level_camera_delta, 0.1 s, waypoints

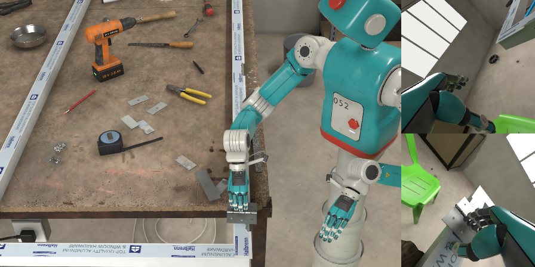R 68 1033 991, 7 100 2, -7 2 -100, 34, tips 10 9 82, 14 53 83, 3 53 82, -8 53 80, -18 55 73. L 263 1008 867, -25 94 -24, 56 34 76, 63, tips 10 8 81, 14 -69 82, 3 -70 83, -8 -70 80, -19 -69 68. Camera 1970, -3 63 78, 100 4 0

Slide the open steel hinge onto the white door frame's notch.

R497500480500498500501t500500500i500500500m501502500r500499500l500500500 L500500501501501499500
